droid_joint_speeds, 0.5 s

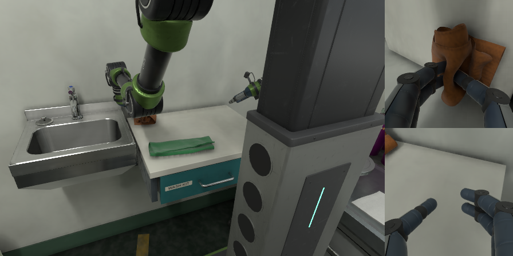R joints 28 -8 121 65 -110 44, 483 -233 950, 70 32 -64, 42 -91 0, 34, tips 0 -26 146, 12 25 147, -12 25 147. L joints 6 31 69 4 -92 -100, 668 176 873, 5 -68 -73, 15 73 -67, 3, tips 0 13 146, 12 -7 149, -12 -8 148. Torso joints 630. Base. Camera -397 396 1337, 81 -38 -46, -41 -91 4

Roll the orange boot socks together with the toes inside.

[0.00, 0.00, 0.00, 0.00, 0.00, 0.00, 0.73, 0.000, 0.000, 0.000, 0.000, 0.000, 0.000, 0.000, 0.000, 0.000, 0.03, 0.01, -0.01, 0.03, 0.00, -0.03, 0.77, 0.000, 0.047, 0.010, 0.000, -0.053, 0.006, 0.000, -0.051, 0.007, 0.000, 0.000, 0.000, 0.000]
